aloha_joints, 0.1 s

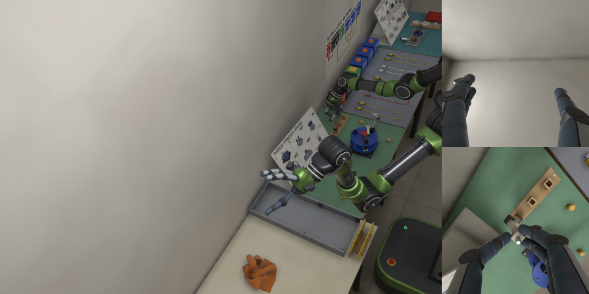R joints 8 36 44 36 -61 113, 699 -252 952, -3 0 -100, -69 -72 2, 12, tips 0 -15 145, 12 14 147, -12 14 147. L joints 58 57 107 -4 -107 -7, 451 813 1666, 55 83 12, -4 17 -98, 126, tips 0 75 145, 12 -74 147, -12 -74 146. Torso joints 817. Base. Camera 43 1325 2592, 50 -47 -72, -81 -56 -20
[1.008, 1.003, 1.871, -0.070, -1.868, -0.130, 1.00, 0.000, 0.075, 0.145, 0.012, -0.074, 0.147, -0.012, -0.074, 0.146, 0.144, 0.624, 0.767, 0.637, -1.062, 1.977, 0.09, 0.000, -0.015, 0.145, 0.012, 0.014, 0.147, -0.012, 0.014, 0.147, 0.817, 0.000, 0.000, 0.000]

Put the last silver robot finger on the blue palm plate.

[1.009, 1.003, 1.871, -0.069, -1.868, -0.130, 1.00, 0.000, 0.075, 0.145, 0.012, -0.074, 0.147, -0.012, -0.075, 0.146, 0.145, 0.605, 0.850, 0.618, -1.113, 2.017, 0.00, 0.000, -0.008, 0.142, 0.012, 0.007, 0.144, -0.012, 0.007, 0.145, 0.817, 0.000, 0.000, 0.000]
